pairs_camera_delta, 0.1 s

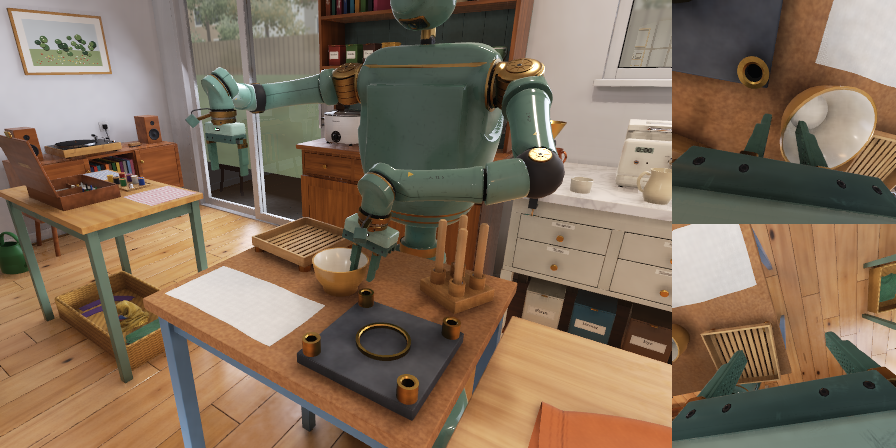R -290 -152 1077, 1 93 36, -81 -21 55, 110. L 60 106 893, -14 88 46, -80 -38 46, 35. Base. Camera 1334, -1 -93 -36

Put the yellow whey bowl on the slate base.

R: position x=+0 y=+0 z=+0 | L: position x=-1 y=+8 z=+4 | base forward=+0 left=+0 turn_left=+0.0
